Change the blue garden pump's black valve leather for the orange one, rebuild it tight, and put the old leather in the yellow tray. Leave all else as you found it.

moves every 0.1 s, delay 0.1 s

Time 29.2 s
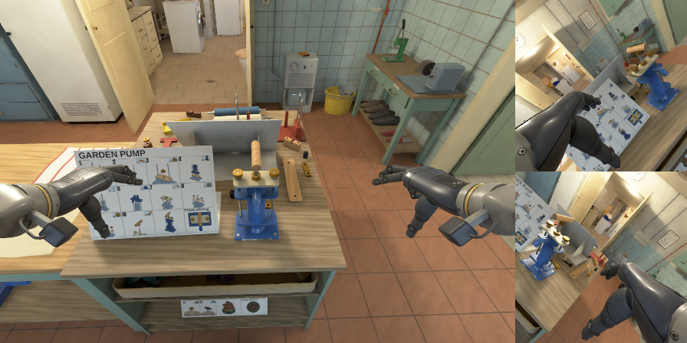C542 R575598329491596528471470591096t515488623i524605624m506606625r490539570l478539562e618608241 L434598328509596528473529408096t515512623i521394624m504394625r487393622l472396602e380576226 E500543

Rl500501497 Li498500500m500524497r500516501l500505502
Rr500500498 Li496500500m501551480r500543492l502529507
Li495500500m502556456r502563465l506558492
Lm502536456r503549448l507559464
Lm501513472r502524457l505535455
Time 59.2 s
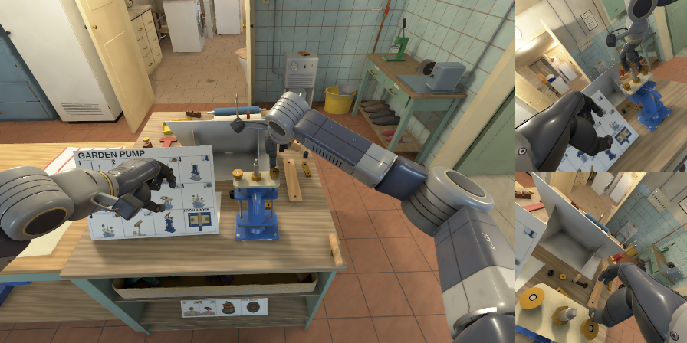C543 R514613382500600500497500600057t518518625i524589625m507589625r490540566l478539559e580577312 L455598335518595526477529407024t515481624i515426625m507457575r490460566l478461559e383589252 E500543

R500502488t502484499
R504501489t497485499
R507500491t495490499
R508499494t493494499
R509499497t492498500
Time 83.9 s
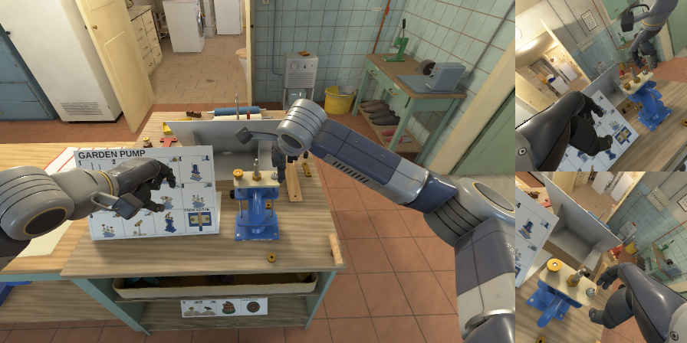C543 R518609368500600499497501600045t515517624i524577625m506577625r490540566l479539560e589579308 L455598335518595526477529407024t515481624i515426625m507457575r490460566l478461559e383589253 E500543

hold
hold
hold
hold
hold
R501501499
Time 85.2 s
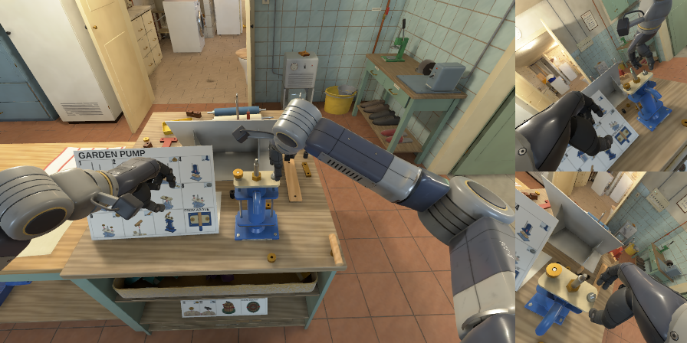C543 R517610369500600500497500600047t515515624i523579626m506575625r490540566l479539560e587579309 L455598335518595526477529407024t515481624i515426625m507457575r490460566l478461559e383589253 E500543

Rt500478498i494520497m501479460
Ri496511497m501492471
hold
Rm500499493
hold
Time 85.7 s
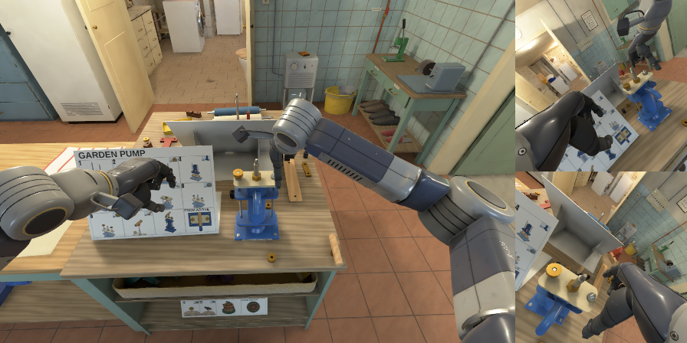C543 R517610369500600500497500600071t515489623i516606624m506544578r490540566l479539560e587579309 L455598335518595526477529407024t515481624i515426625m507457575r490460566l478461559e383589253 E500543

Rt500499500
hold
hold
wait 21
R500506498t500507502i499489502
R500511499t500514501i499482498
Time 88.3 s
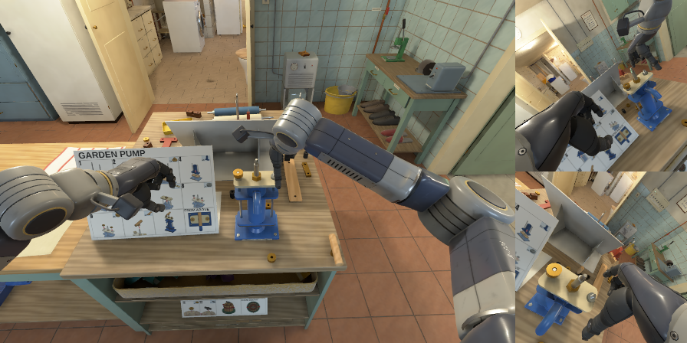C543 R517610369500600500497500600072t515488623i516606624m506544574r490540566l479539560e587579309 L455598335518595526477529407024t515481624i515426625m507457575r490460566l478461559e383589253 E500543

R501508499i499483497
Rt500510500i500487488
Ri501488485
Rt500502497i502490487
Rt501506494i502490494
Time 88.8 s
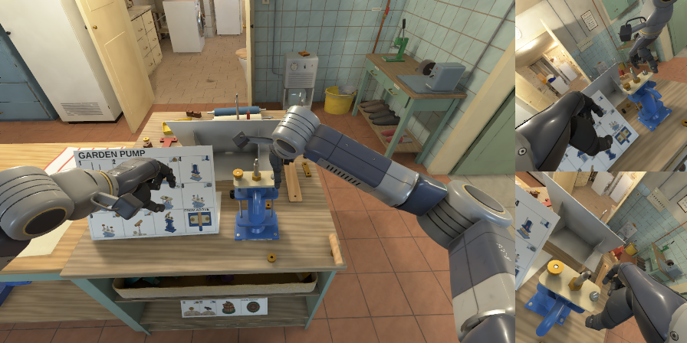C543 R517613369500600500497500600044t515503625i515581614m506544574r490540566l479539560e587581309 L455598335518595526477529407024t515481624i515426625m507457575r490460566l478461559e383589253 E500543

R501501499t501511486i501492499
R502507499t501511484i501495500
R502514499t500509487i500497499
R501515499t500509494i500499500e501505498
R501513500
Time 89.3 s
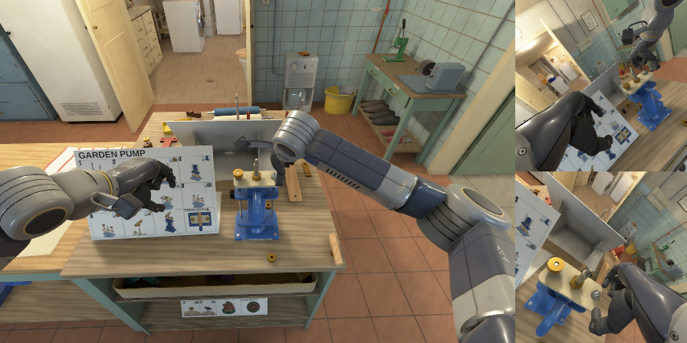C543 R517615369500600500497500600027t516515610i517570608m506544574r490540566l479539560e587583308 L455598335518595526477529407024t515481624i515426625m507457575r490460566l478461559e383589253 E500543

R501507500t500500499i500497499m500500499r500500499l500500499
R501502499t500499500i500499500m500499500r500501500l500501500
Rt501501500i500501500m500500501
Ri500501500m500500501
Rt501504500i500501500
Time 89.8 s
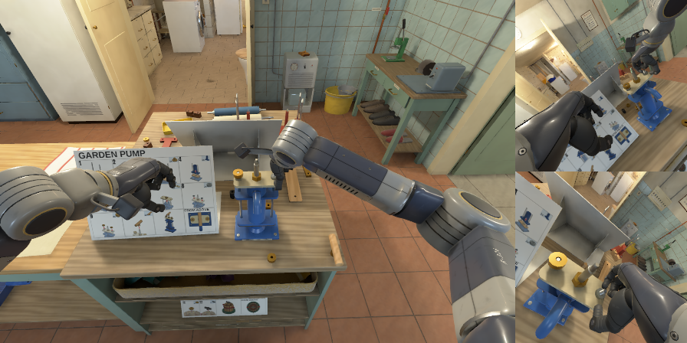C543 R517620369500600500497500600020t516521607i517568608m506543574r490541566l479539560e587584307 L455598335518595526477529407024t515481624i515426625m507457575r490460566l478461559e383589253 E500543

Rt500501499i500498499m500500499r500500499l500499499
Rt500501500i500499500r500499500l500499500
R501500499t500501500i500500501m501500500
R501501499i500501500m500500501
R501502499i500501500
R501502499
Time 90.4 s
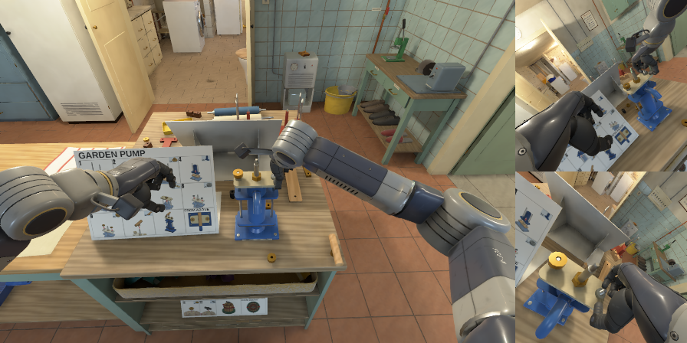C543 R517620369500600500497500600017t517525606i517569608m507543574r490540566l479539560e587585307 L455598335518595526477529407024t515481624i515426625m507457575r490460566l478461559e383589253 E500543

hold
R501502498t500505500i500496501
hold
Ri500496501
Ri500496500
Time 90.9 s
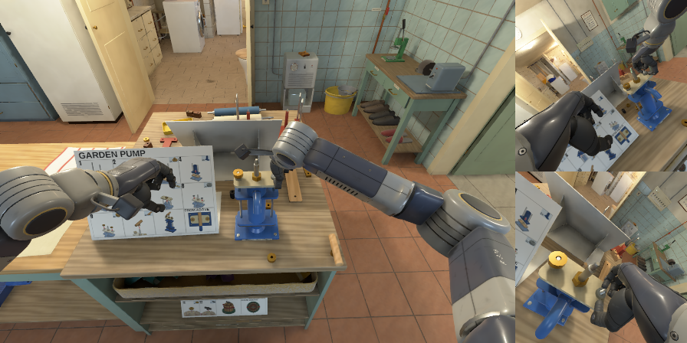C542 R517621370500600500497500600011t517529606i517566607m506543575r490540566l479539560e588585307 L455598335518595526477529407024t515481624i515426625m507457575r490460566l478461559e383589253 E500543

Rt500501500i500495500
R500501498t500502500i500498500
Rt501503500i500501500
hold
Rt501501500
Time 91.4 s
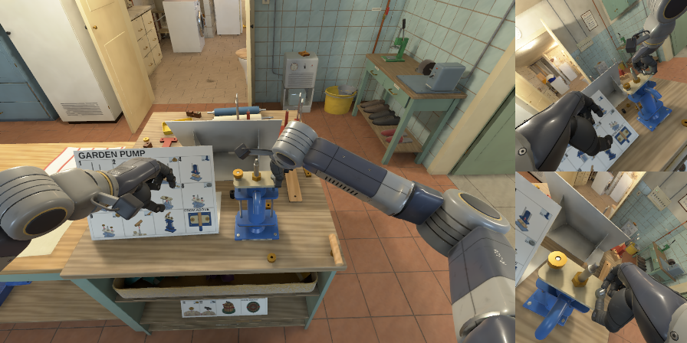C543 R517621370500600500497500600007t517532606i518564607m506543575r490540566l479539560e587585307 L455598335518595526477529407024t515481624i515426625m507457575r490460566l478461559e383589253 E500543

Ri500497500m500500499r500500499l500500499
Rt500501499i501495499m500500497r500500497l501500497
hold
Rt500502499m500500497r500500497
R500498498t500503499i500496499m500500497r500500497l501501497
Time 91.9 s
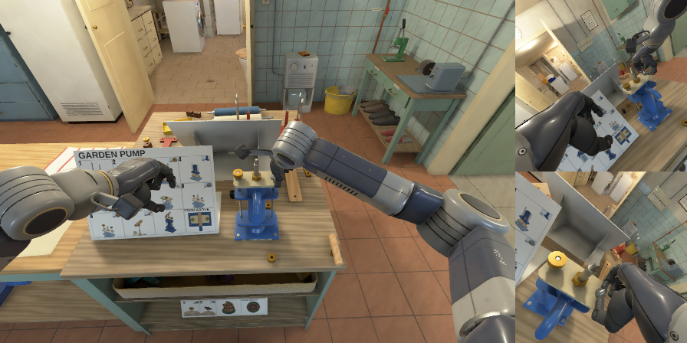C543 R517621370500600500497500600007t518532606i518563607m506543572r490540563l479539557e587585307 L455598335518595526477529407024t515481624i515426625m507457575r490460566l478461559e383589253 E500543

R500492498m500500497r500500497
R500485499m500500497r500500497
R500481499t500502499m500500497r500500497l500500498
R508481495500498500500t500501500i500498500m500500497r500501498l500501499
R521482488500494499500r499502499l499501499
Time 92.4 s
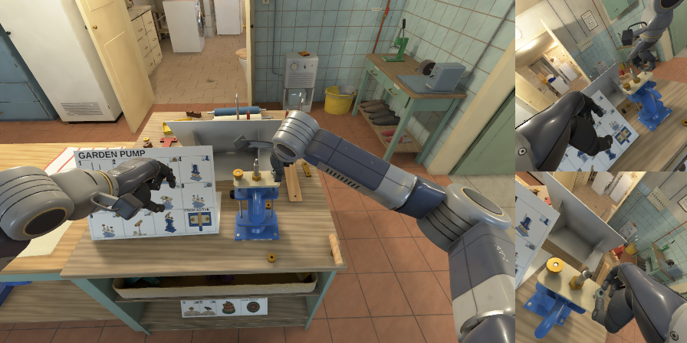C543 R517615369500600500497500600006t518532606i518562607m506544567r491540559l479540554e587583308 L455598335518595526477529407024t515481624i515426625m507457575r490460566l478461559e383589253 E500543

R534488483500490500500m500501500l500501501e534500481
R542498480500488500500m500500501r499501501l500500501e541507472
R539515481500489500500e536516468
R527532484500493500500e524524470
R516544488500497500500e513528474
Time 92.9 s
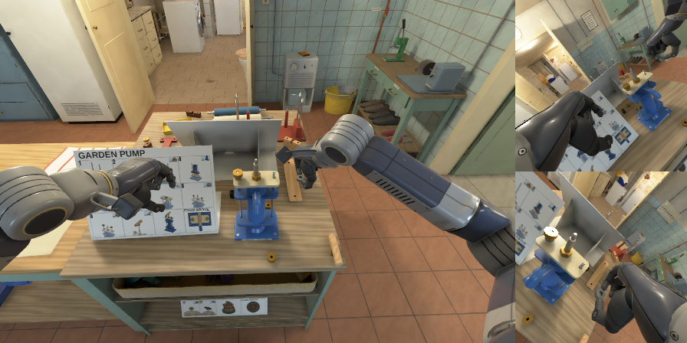C542 R535615361500600500479500598007t517531607i518563608m506544567r490541560l478541554e603585297 L455598335518595526477529407024t515481624i515426625m507457575r490460566l478461559e382589253 E500543

R509550491e506528478
R506552493e503527479
R506552494e500526480
R506552495500500500500e497525481
R504553496t500503499i501497499m500500501e495524483
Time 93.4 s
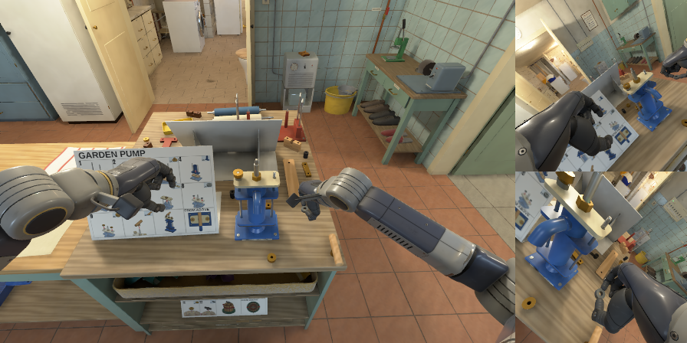C543 R539643357500600500477500597007t517531607i518562608m506544567r490541560l478541554e608600284 L455598335518595526477529407024t515481624i515426625m507457575r490460566l478461559e383589253 E500543

R503553497e493522485
R503551497e492520486
R503545497i500497498e492517489
R503536498t500504498i500496498m500500499
R503527499m500501498r500501499l500500499
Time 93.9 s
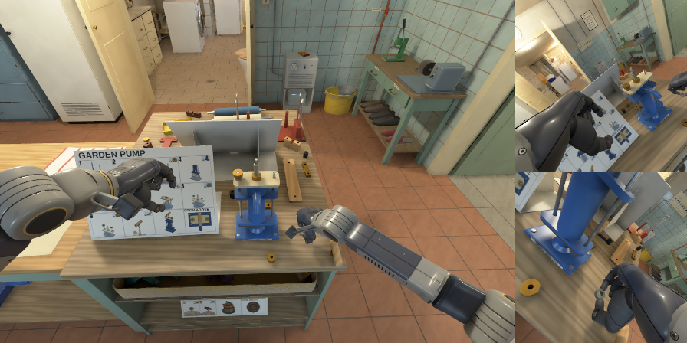C543 R541670356501600500477500597007t517531607i518562608m506544568r490541560l478541554e604611276 L455598335518595526477529407024t515481624i515426625m507457575r490460566l478461559e383589253 E500543

R502520499t500503499i500497499
R502517499t500502499m500501500l501500500
R502516499m500500501r500499501l501500501
R501511499
R501505499
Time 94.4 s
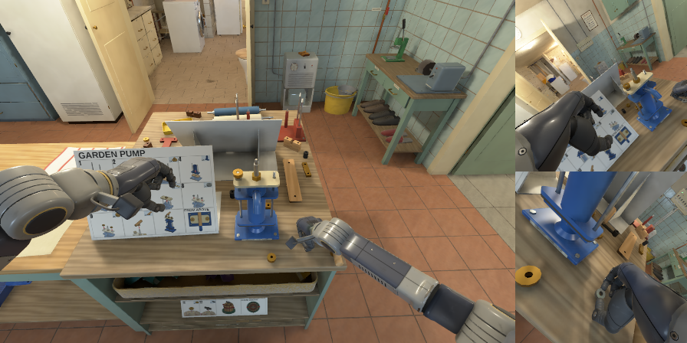C542 R542681356501600500478500597007t517532606i518562608m506545567r490542560l479540554e601616274 L455598335518595526477529407024t515481624i515426625m507457575r490460566l478461559e383589253 E500543

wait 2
Rt500501500i500499500
Rt500499500i500499500
Rt500498500i500502500
R500500499t500497500i500503500
Rt500496500i500505500
Rt500492500i499509500m500500502r500500501l500500501
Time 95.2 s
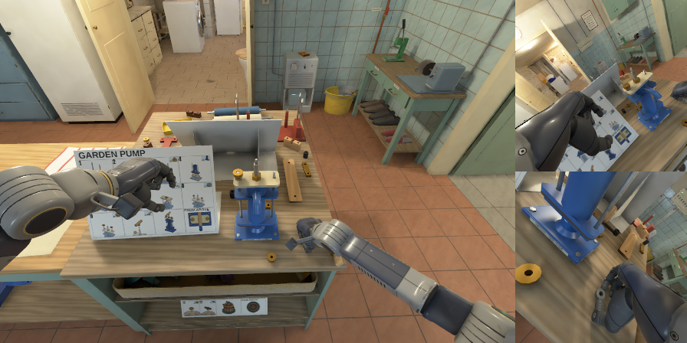C542 R542682356501600500477500597009t517530606i518563607m506544567r490541560l479540554e601616273 L455598335518595526477529407024t515481624i515426625m507457575r490460566l478461559e383589253 E500543

Rt499493500i498509500m500499504r500500502l500500502
Ri498508500m500499505l500500503
Rt500499500m500499504r500500502l500500502
Rm500500503r500500502l500500502
R501494499r500500502 L505500504499502501500t500501500
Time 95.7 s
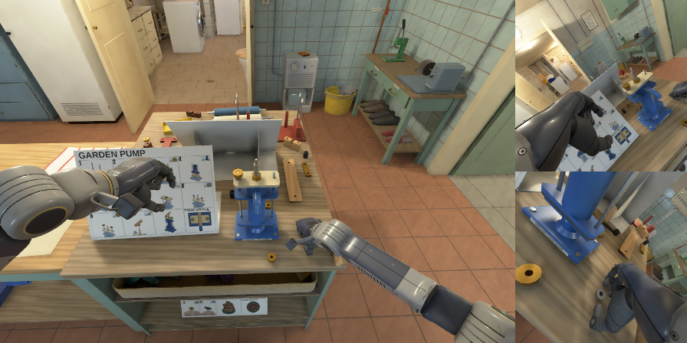C542 R542682356501600500477500597022t516522606i517574607m506543572r490541562l478540557e601616273 L455598335518595526477529407024t515481624i515426625m507457575r490460566l478461559e383589253 E500543

R501483499i499501501r500500502 L513502512498504503500
R502473498501500501500i500498501m500500501r500500502l500499501e510490502 L522504521496507504500i500499500
R504468495501499501500i500497500 L530505529495510505500
R505462491502499502500r500499501 L535505532494512506500t500501500
R507455488504499503500r500499501l501500501 L537505532494512507500i500499500e525478555
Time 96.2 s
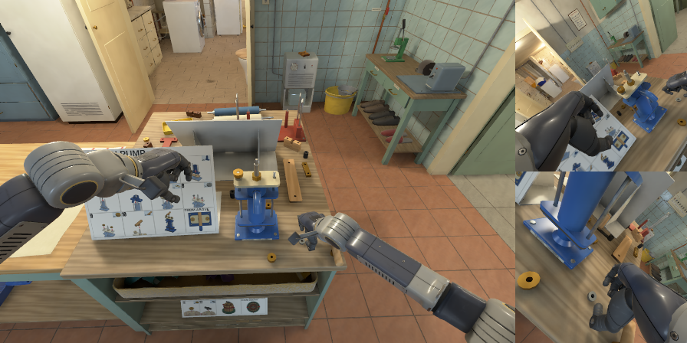C542 R543672355500600501477499597021t517522606i516573608m506543574r490541565l478540559e605613273 L464600344515597518466523409025t515481624i515425625m507457575r490460566l478461559e386584269 E500543

R508450486505498504500i500499500l501500501 L536506532495512507500t500502500i500499500e527479549
R509447485505498504500 L535507531495512506500
R509447485505498503500e519482488 L533507529495512506500i500499500
R510448487505498503500e519480489 L529506526496510505500
R510449488505498504500e517480489 L524505522497508504500
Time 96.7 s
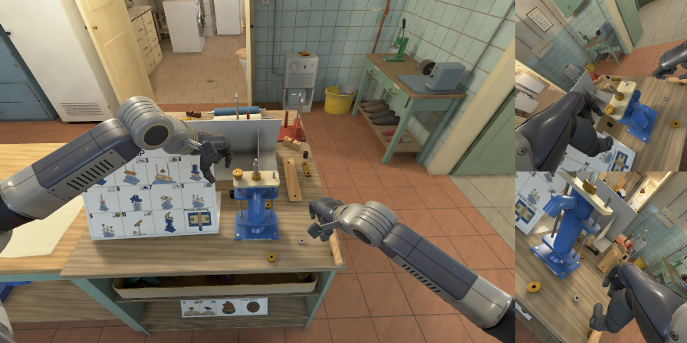C543 R547645349493599510475488596020t517522606i517571608m506543574r490540566l479539560e615606265 L482604361505600505444506418028t515483624i515424625m507457575r490460566l478461559e401574295 E500543

R509448488505498504500e516480490 L517503516497506503500
R509447487505498503500 L510500509499504502500
R508447485504498503500
R507449485504499504500 L500499499
R506454488504499504500e510481492
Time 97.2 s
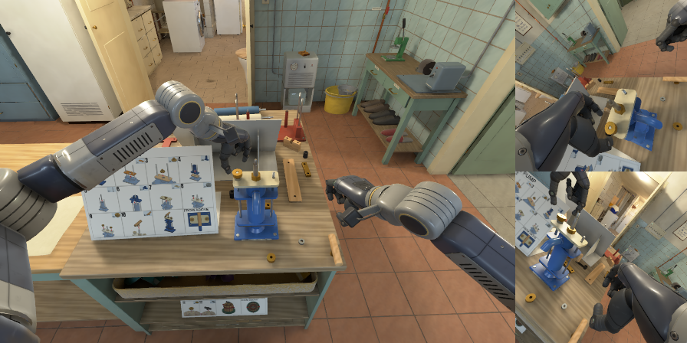C543 R552616342486597519472478593020t517522606i517571608m506543574r490540566l479539560e623595258 L490605369500600500435500424028t515483624i515423625m507457575r490460566l478461559e411571304 E500543

R505462492504498503500
R504472496
R503483498502500501500
R501492498
hold
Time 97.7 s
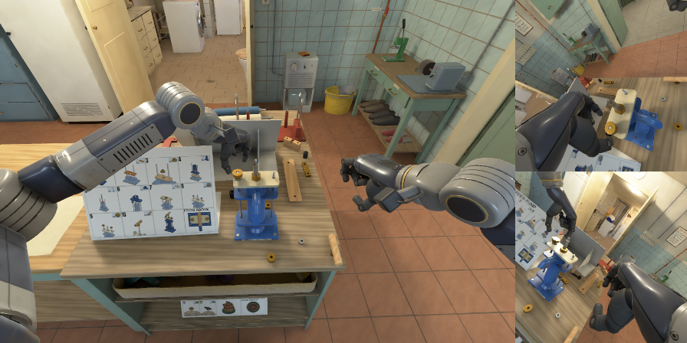C543 R554599339482595525472471591020t517522606i517571608m506543574r490540566l479539560e627588255 L490606369500600500436500423028t515483624i515423625m507457575r490460566l478461559e411571304 E500543

hold
hold
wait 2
R498499500
hold
hold
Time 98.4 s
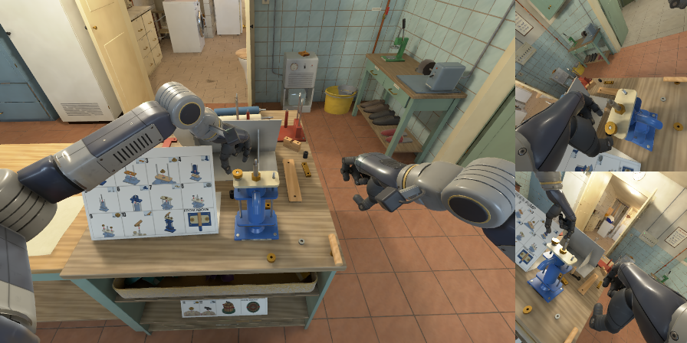C543 R554598339481595525472470591020t517522606i517571608m506543574r490540566l479539560e627588255 L490605369500600500436500423028t515483624i515423625m507457575r490460566l478461559e411571304 E500543

hold
Lt500501500i500498500
Lt500507501i501491501m499499511
Lt500517501i504481501m498488532
Lt500524499i507476499m499458547
Lt500522498i506483499m500445539
Li505489498m502450519
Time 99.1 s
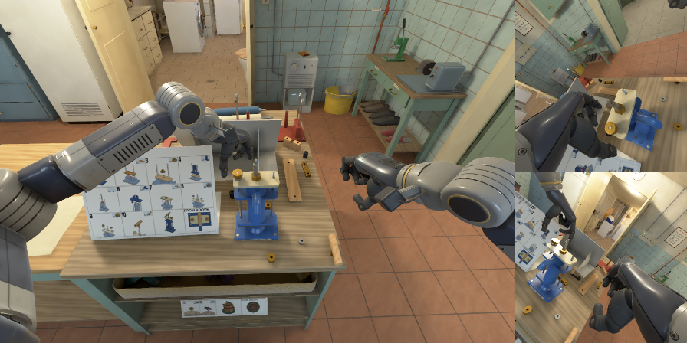C543 R554598339482595525472470591020t517522606i517571608m506543574r490540566l479539560e627588256 L490605369500600500436500423069t515502625i520401626m505434616r490460566l478461559e411571304 E500543

Lm501472503
Lm501488499
hold
L499504499t500489501i500508501m500509500
L499512499i500512501m500512500
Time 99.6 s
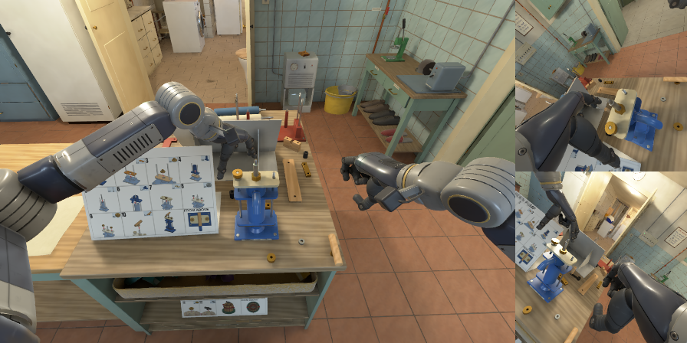C543 R554598339482595525472470591020t517522606i517571608m506543574r490540566l479539560e627588256 L490606369500600500436500423096t515512623i524394624m506394625r490460566l478461559e411571304 E500543

L499513499t500486501i500513501m500512500
L500507499t500488500i500511500m500511500
L500501499t500488500i500511500m500512500
Lt500487500i500510500m500512500
L499503499t500489500i500511500m500512500
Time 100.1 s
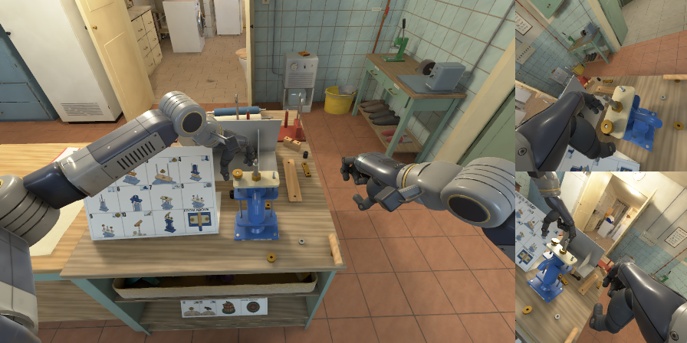C543 R554598339482595525472470591020t517522606i517571608m506543574r490540566l479539560e627588255 L490610369500600500436500423062t515491624i523414626m506414625r490460566l478461559e411574303 E500543

L499510500t500497500i500501500m500502500
L500512500t501487498i500506499m500506498r500500498l501500498
R499500499 L500506499t500498500i500505500m500505500r500500501l501500500
Lt500497500i500505500m500505500r500500501
Lt500499501i500505500m500504501r500500501l500500501
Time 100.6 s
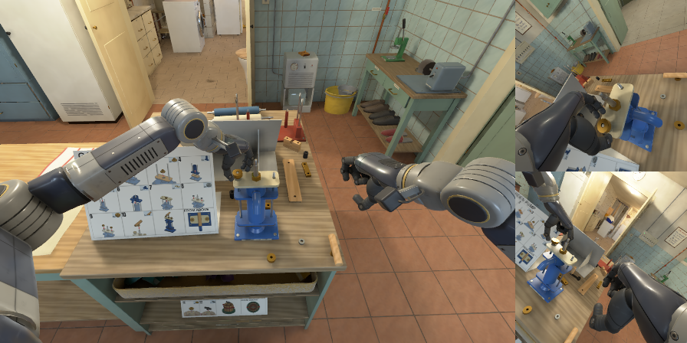C543 R554598339482595525472470591020t517522606i517571608m506543574r490540566l479539560e627588255 L490614369500600500436500423039t515479624i523424625m506425625r490460565l479461559e412576303 E500543

Lt500497500i500505500m500505500
Lt500496500i500505500m500505500
Lt500496500i500505500m500505500
Lt500496500i500505500m500505500
Lt500496500i500505500m500505500
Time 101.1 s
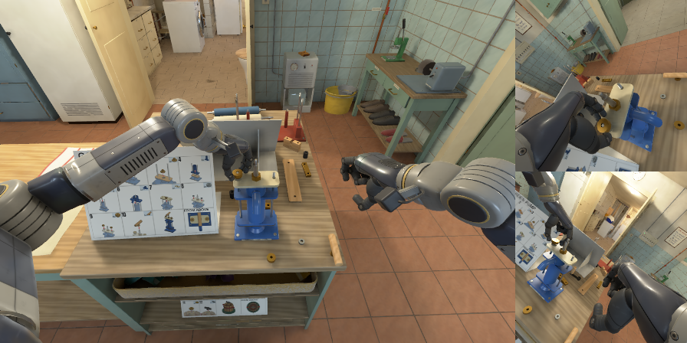C543 R554598339482595525472470591020t517522606i517571608m506543574r490540566l479539560e627588256 L490614369500600500436500423029t515475624i523431625m506432625r490460566l479461559e411576303 E500543

Lt500496500i500505500m500505500
Lt500501500i500505500m500505500
Li500503500m500501500
Lt501484496i499507498m500507497r500500499l500500499
Lt503468489i498513495m499512494r500500497l500500497
Lt505459482i497518492m499517491l501500497
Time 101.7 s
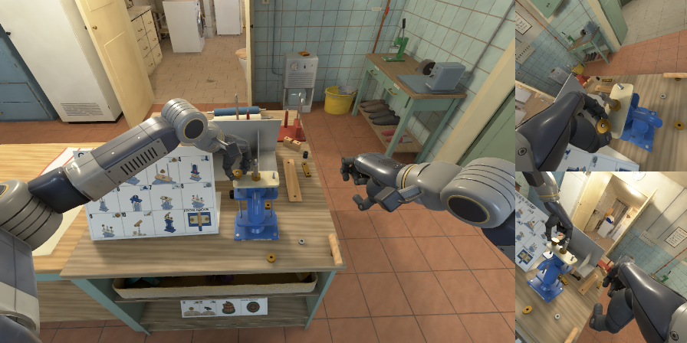C543 R554598339482595525472470591020t517522606i517571608m506543574r490540566l479539560e627588255 L490614369500600500436500423021t515474624i524437626m506437625r490460566l479461559e411576303 E500543

Lt504461483r500500497
Lt504462483i497519493m500518492r500500497l501499498
Ll500500498
Lr500500497l500500498
Lm498518491r500500497l500500498
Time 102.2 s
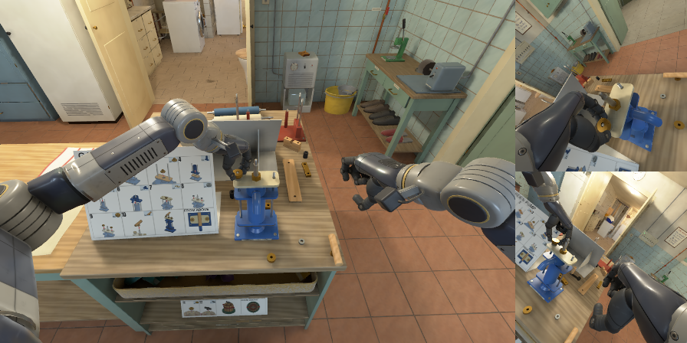C543 R554598339482595525472470591020t517522606i517571608m506543574r490540566l479539560e627588256 L490614369500600500436500423019t516472624i523437625m507437625r490460561l479460555e411576303 E500543

hold
L500499499500498500500r500499497l500499498
L500499499500494500500
L499499500500491500500
L499499500500490500500r499499499l500499499e501494502
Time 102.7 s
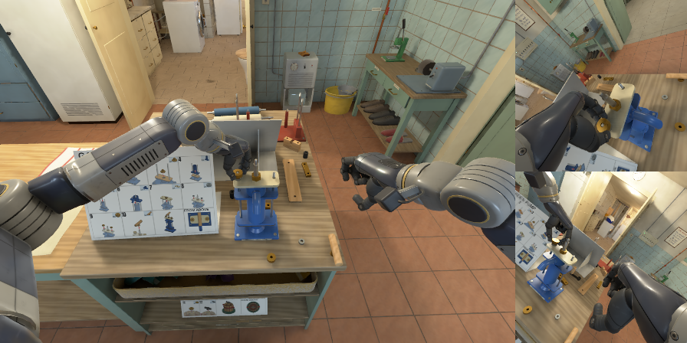C543 R554598339482595525472470591020t517522606i517571608m506543574r490540566l479539560e627588256 L490614369500600500440500420019t514471624i523437625m505437625r490459557l479460552e412576303 E500543

L499499500500489500500
L499498500500489500500
L499498501500490500500t509462482r500498499l500499499
L498498501500490500500
L498498501501489500500
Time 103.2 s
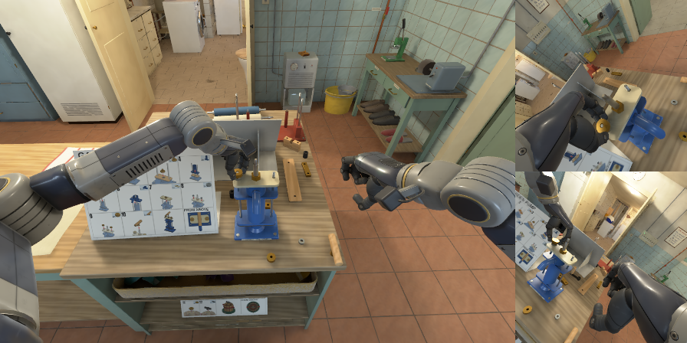C542 R554598339482595525472470591020t517522606i517571608m506543574r490540566l479539560e627588256 L491613369500600499456500410019t510472624i523439625m506437625r490458556l478458551e412574304 E500543

L498498501501489500500
L497498501500489500500t514461482m499519491
L497498500500489501500
L496498500500489501500
L497498500500489500500t517462482e504494503
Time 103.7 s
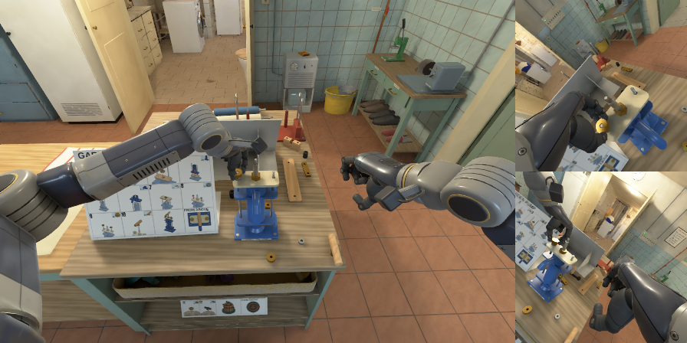C543 R554598339481595525472470591020t517522606i517571608m506543574r490540566l479539560e626588256 L491613369500600500473500404017t507471623i524439625m504437625r490457556l478458551e414573305 E500543

L498498500500489500500
L498498500500489501500
L498498500500485500500t519461482i497517493
L498498500500480500500
L498498500500477500500
